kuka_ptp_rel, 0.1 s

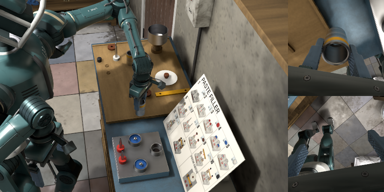R joints 118 70 -83 125 -62 111 -119, 310 -279 389, 0 0 -100, 0 -100 0, 110. L joints 93 59 -112 114 84 -72 44, 398 262 121, -1 0 -100, -21 -98 0, 44. Torso joints 488. Base. Camera 695 -754 1227, -19 68 -71, 95 30 3

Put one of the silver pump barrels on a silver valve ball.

R: PTP_REL {A1 -0.17, A2 0.14, A3 -0.10, A4 0.26, A5 -0.20, A6 -0.22, A7 0.00}
L: PTP_REL {A1 -0.73, A2 -4.26, A3 1.22, A4 -2.50, A5 0.68, A6 -0.36, A7 1.71}
L: GRIP(33.6)
SET_torso({t1 1.9})
